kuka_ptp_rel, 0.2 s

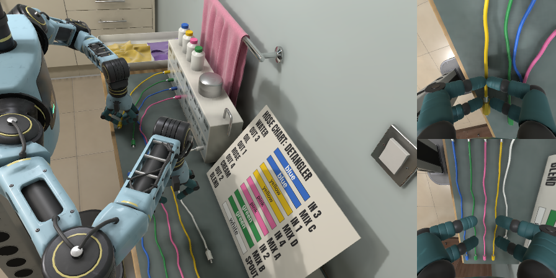R joints 77 76 -79 131 86 -91 55, 362 -262 907, 0 0 -100, 100 0 0, 24, tips 19 -20 109, 19 20 109, -19 20 109, -19 -20 109. L joints 39 54 -66 137 56 -97 -126, 300 160 808, 0 1 -100, 94 -34 0, 0, tips 19 7 110, 19 -8 110, -19 -13 109, -19 12 109. Torso joints 655. Base. Camera 224 -723 1590, 31 65 -69, 93 -34 10

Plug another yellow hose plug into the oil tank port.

L: PTP_REL {A1 0.47, A2 0.41, A3 0.99, A4 0.38, A5 1.29, A6 -0.65, A7 0.82}
